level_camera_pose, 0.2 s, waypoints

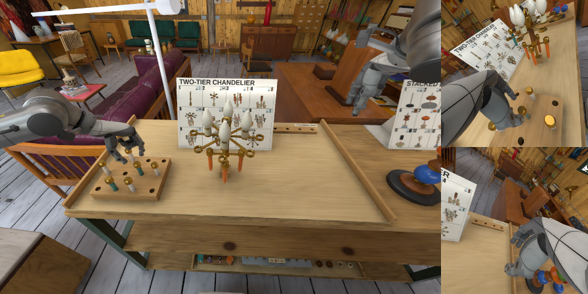R 361 220 409, 0 100 0, 46 0 89, 46, tips 13 19 134, 25 82 135, 7 82 135, -11 44 71. L -291 397 390, 9 99 -10, -74 0 -67, 22, tips 14 -24 134, 16 -77 136, 7 -47 80, -11 -43 71. Base. Camera 1333, 0 67 74, 100 0 0
R590555352500600500546500589046t500500500i500500500m500500500r500500500 L427599347509599490426500433022t500500500i500500500m500500500r500500500 B500500500

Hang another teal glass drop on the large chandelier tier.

R590555352499600500546500589046t500499500r500500499 L428599347509599490426500433022
